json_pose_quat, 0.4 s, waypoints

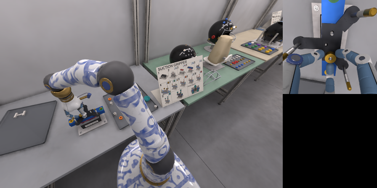R 479 254 119, 0 0 -100, -89 46 0, 28, tips 0 -22 146, 20 10 147, -19 11 147. Base. Head -30 47. Camera 9 111 657, 59 -34 -73, -50 -87 0
{"arm": {"position": [0.479, 0.254, 0.119], "rotation": [0.001, 0.521, -0.853, -0.001], "gripper": 0.028, "thumb": [0.000, -0.022, 0.146], "index": [0.020, 0.010, 0.147], "middle": [-0.019, 0.011, 0.147]}, "base": [0.000, 0.000, 0.000], "head": [-0.524, 0.819]}

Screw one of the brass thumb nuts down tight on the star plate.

{"arm": {"position": [0.480, 0.253, 0.119], "rotation": [0.001, 0.677, -0.736, -0.001], "gripper": 0.019, "thumb": [0.000, -0.018, 0.147], "index": [0.016, 0.009, 0.147], "middle": [-0.014, 0.008, 0.147]}}
